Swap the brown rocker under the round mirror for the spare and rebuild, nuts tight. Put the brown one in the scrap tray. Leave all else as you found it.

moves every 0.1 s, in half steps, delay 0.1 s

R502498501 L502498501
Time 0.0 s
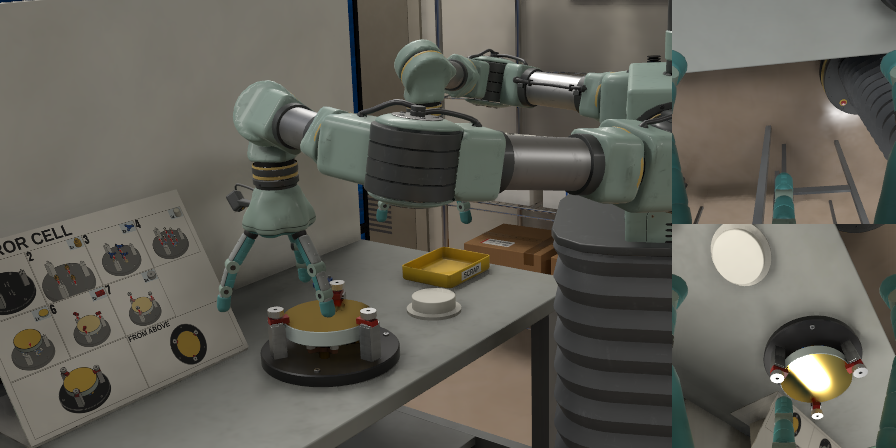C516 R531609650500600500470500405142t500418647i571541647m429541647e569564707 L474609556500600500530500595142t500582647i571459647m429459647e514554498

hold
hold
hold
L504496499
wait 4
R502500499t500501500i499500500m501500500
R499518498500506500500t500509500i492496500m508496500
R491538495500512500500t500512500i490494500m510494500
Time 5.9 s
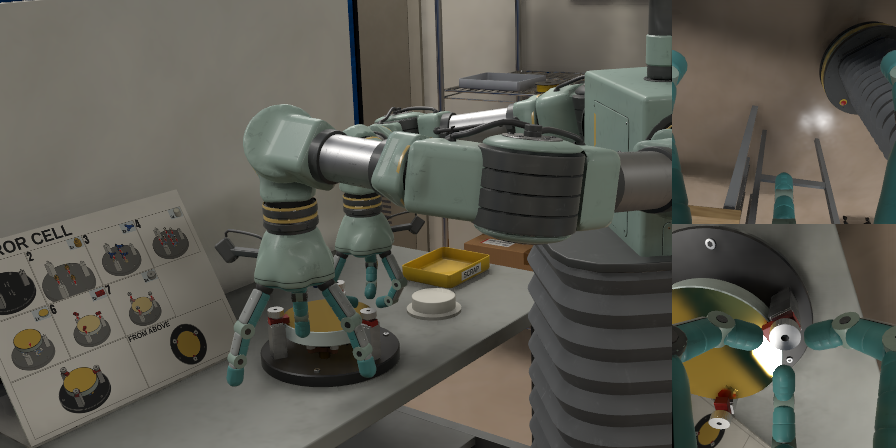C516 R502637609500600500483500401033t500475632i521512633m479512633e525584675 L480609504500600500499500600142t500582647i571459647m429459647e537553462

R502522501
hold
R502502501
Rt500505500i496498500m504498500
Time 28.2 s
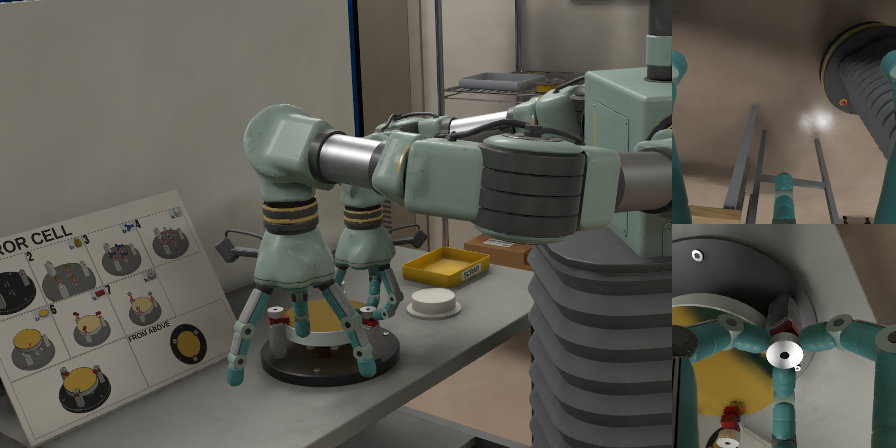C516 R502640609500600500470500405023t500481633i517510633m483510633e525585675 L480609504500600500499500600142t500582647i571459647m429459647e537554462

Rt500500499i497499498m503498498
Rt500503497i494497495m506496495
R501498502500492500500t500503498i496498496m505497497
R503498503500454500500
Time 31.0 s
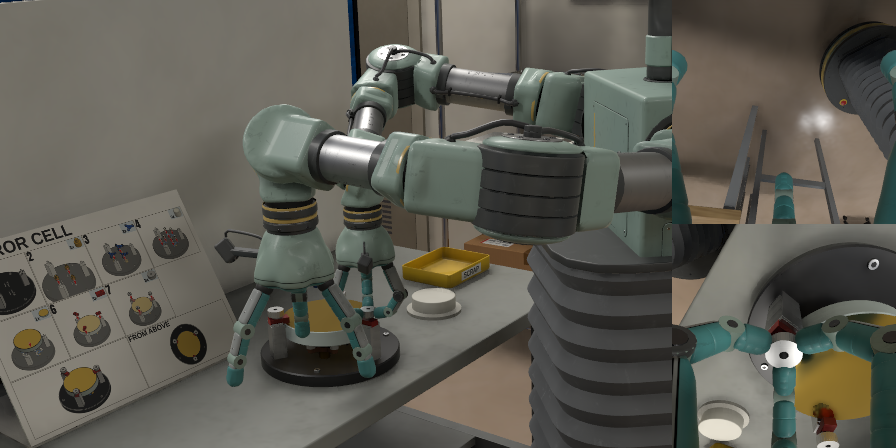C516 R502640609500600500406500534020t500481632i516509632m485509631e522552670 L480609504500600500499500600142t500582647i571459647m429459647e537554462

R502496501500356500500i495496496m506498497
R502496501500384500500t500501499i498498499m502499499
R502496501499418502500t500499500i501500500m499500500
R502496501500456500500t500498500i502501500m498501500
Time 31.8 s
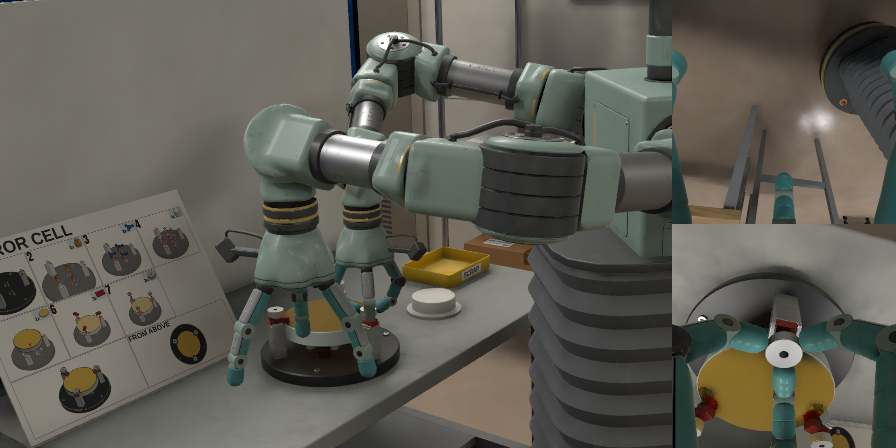C516 R502639609500600500414500449028t500477632i520511632m481511632e522549669 L480609504500600500499500600142t500582647i571459647m429459647e537554462

Rt500499500i501501500m498501500
R504498501500524500500t500499501i501501500
R504498499500568500500m499501501
R504498501500610500500
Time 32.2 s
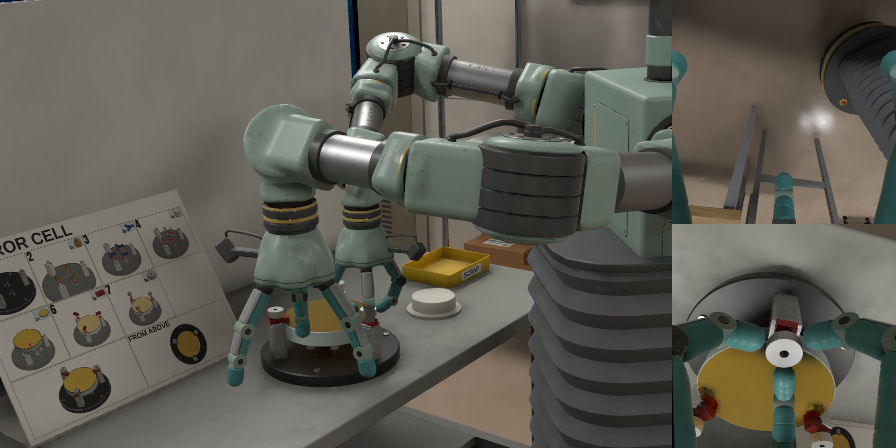C516 R502639609500600500411500454032t500476632i521512633m479512632e522549669 L480609504500600500499500600142t500582647i571459647m429459647e537554462

R502498501500636500500
R501496502500646500500
R502496501500648500500
R504498501499648502500
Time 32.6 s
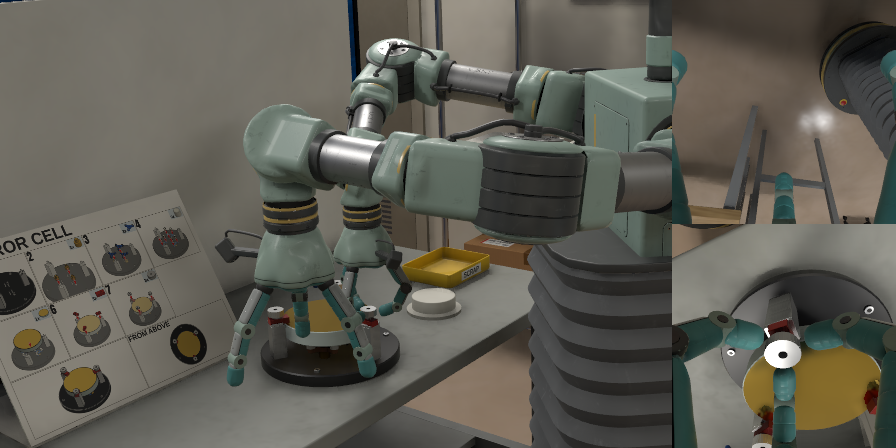C516 R502639609500600500403500525033t500475633i522512633m479513633e522553671 L480609504500600500499500600142t500582647i571459647m429459647e537554462

R504498501499648502500
R504498501500648500500
R502498501500648500500
R501498502500648500500
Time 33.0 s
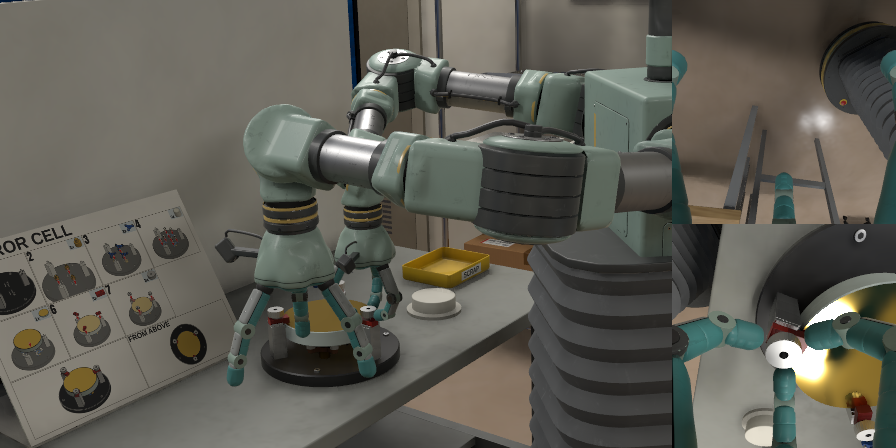C516 R502639608500600500453500588033t500475633i522512633m479513633e522558672 L480609504500600500499500600142t500582647i571459647m429459647e537554462

R501498502500648500500e500524506
R504498501500648500500
R504498501500648500500
R504498501500648500500
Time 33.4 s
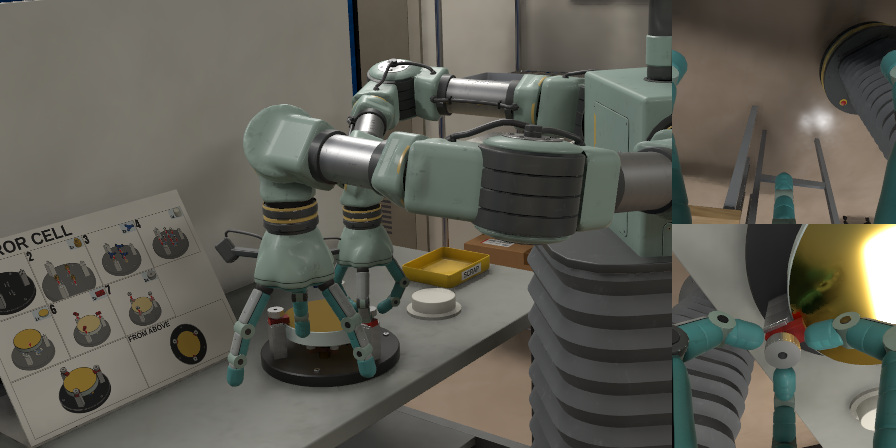C516 R502639609500600500543500590033t500475633i522512633m479513633e522562674 L480609504500600500499500600142t500582647i571459647m429459647e537554462

R504498501500648500500
R504498501500648500500
R502498501500648500500
R502498501500648500500
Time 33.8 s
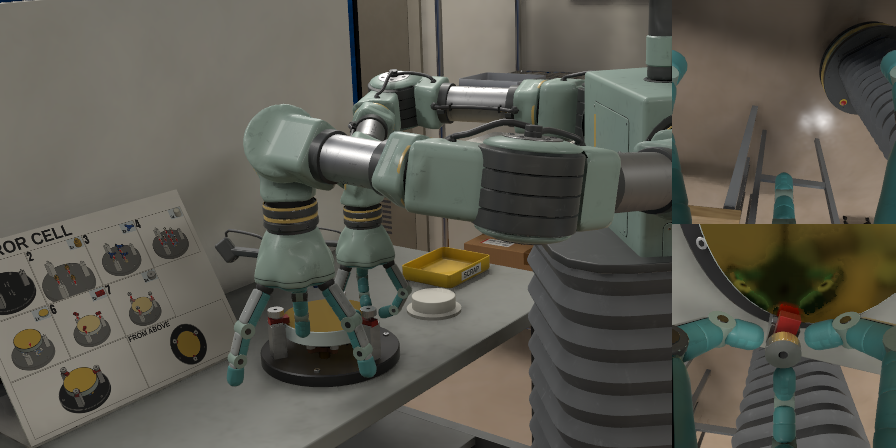C516 R502639609500600500592500539033t500475633i522512633m479513633e523567675 L480609504500600500499500600142t500582647i571459647m429459647e537554462

R502498501500648500500
R504498501500648500500
R504498501500648500500
R504498501500648500500
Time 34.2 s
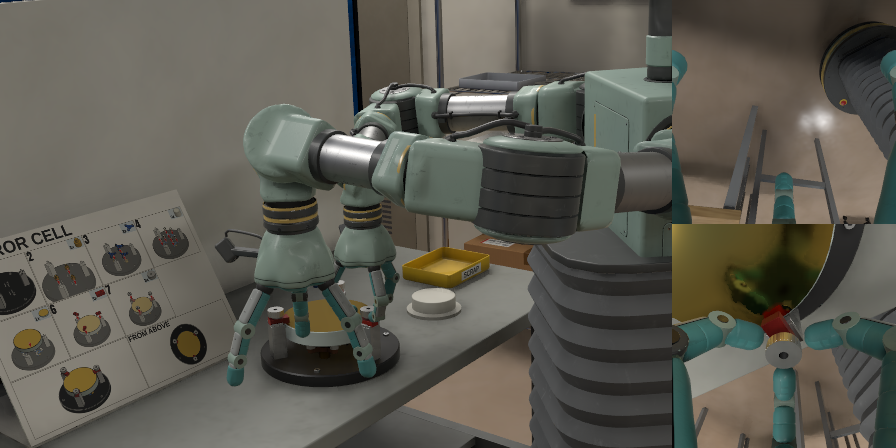C516 R502639609500600500591500458033t500475633i522512633m479513633e523574676 L480609504500600500499500600142t500582647i571459647m429459647e537554462

R504498501500648500500
R504498501500630500500t500506500i496498500m504497500
R504498501500600500500
R502498501500562500500i496498500m505497500
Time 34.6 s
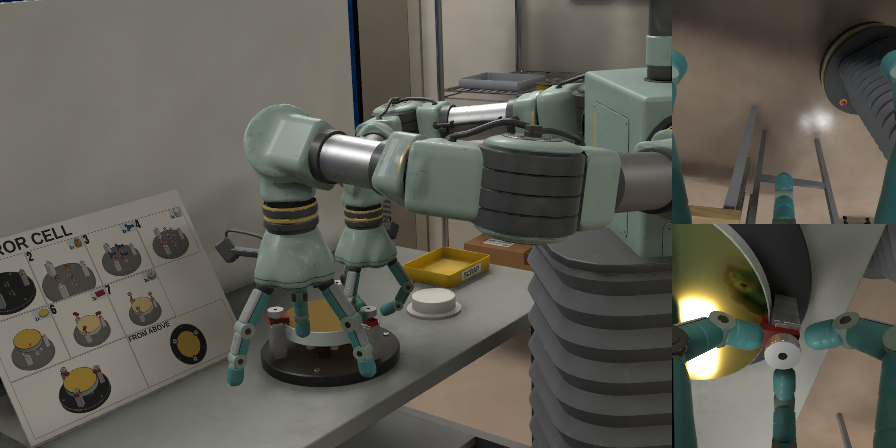C516 R502639609500600500535500406029t500478633i520512633m480512633e524580676 L480609504500600500499500600142t500582647i571459647m429459647e537554462

R502496501t500503500i496497500m505497500
R503498503500512500500t500498500i496497500m500500499
Ri496497500m499500499
R503498503t500501499i498499499m503498498
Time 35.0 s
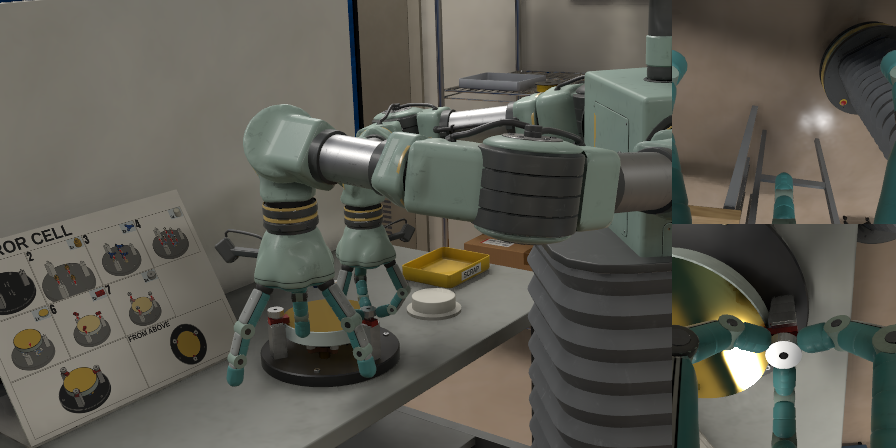C516 R502639609500600500515500401023t500480633i516509633m482511633e524581676 L480609504500600500499500600142t500582647i571459647m429459647e537554462

Rt500505497i496498496m508495496
Rt500507496i493496494m511493494
R501498502500492500500t500506496i492495494m511493493
R501496502500456500500
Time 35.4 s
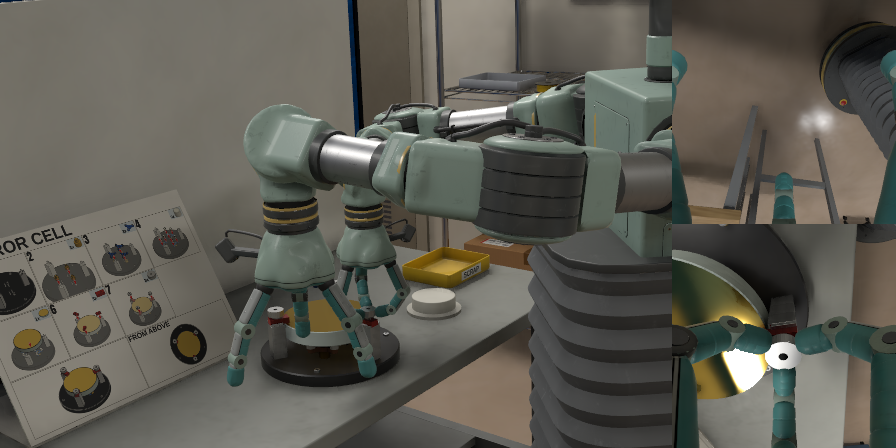C516 R502639609500600500515500401020t500482631i515509632m483510633e524581676 L480609504500600500499500600142t500582647i571459647m429459647e537554462

R501496502500414500500t500505498m510494494
R502496501500380500500
R502496501500366500500
R504496501500362500500
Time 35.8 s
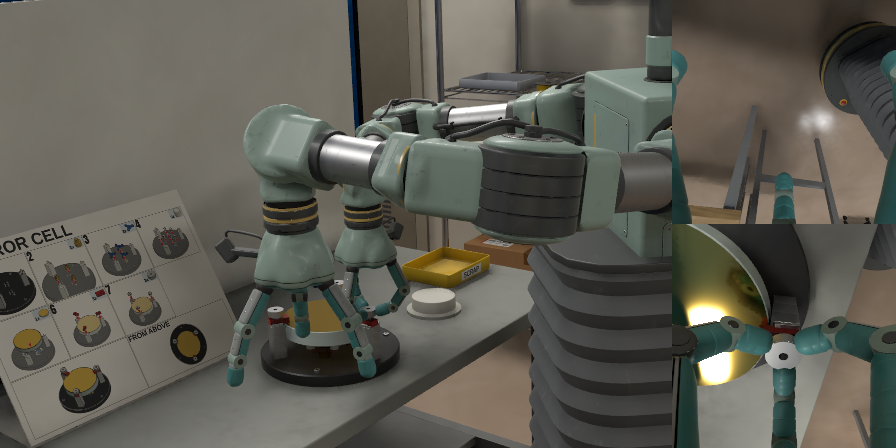C516 R502639609500600500557500418020t500482632i515508632m484510632e524576676 L480609504500600500499500600142t500582647i571459647m429459647e537554462

R503496503500360500500
R502496501499360502500
R502496501500360500500
R502496501500360500500
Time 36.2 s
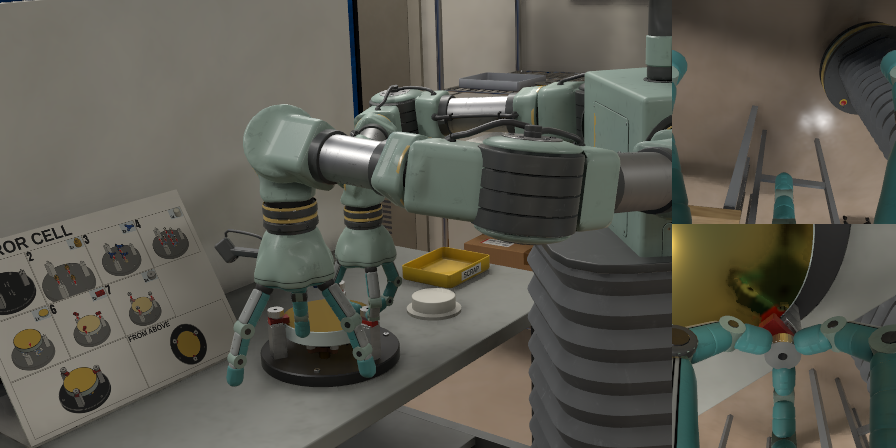C516 R502639609500600500598500482020t500482632i515508632m484509632e523570675 L480609504500600500499500600142t500582647i571459647m429459647e537554462

R502496501500360500500
R504496501500360500500
R504496499500360500500
R504496499500360500500
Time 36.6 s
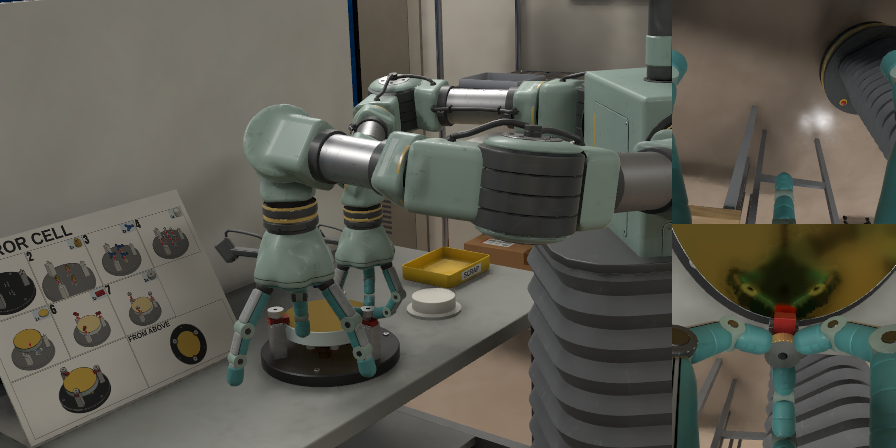C516 R502639609500600500582500557020t500482632i515508632m484509632e523565674 L480609504500600500499500600142t500582647i571459647m429459647e537554462

R504496499500360500500
R504496499500360500500
R504496499500360500500
R504496499500360500500
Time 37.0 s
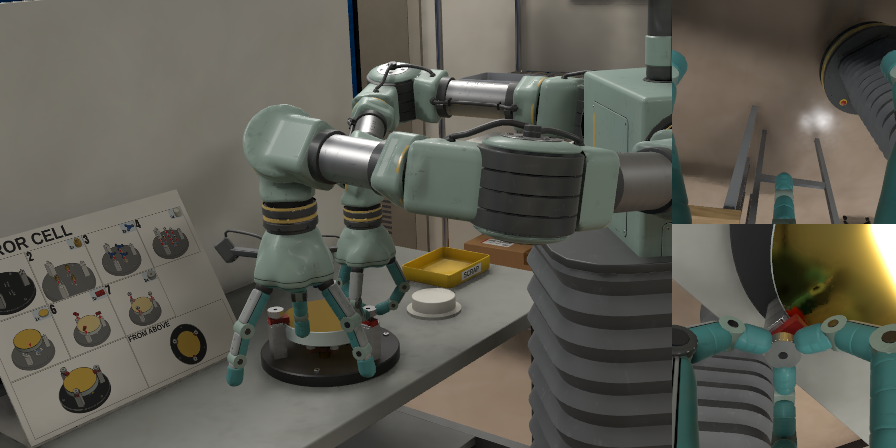C516 R502639609500600500518500598020t500482632i516508632m485509632e522560673 L480609505500600500499500600142t500582647i571459647m429459647e537554462

R504494501500360500500
R504496501500360500500
R506496502500360500500
R504496501500360500500
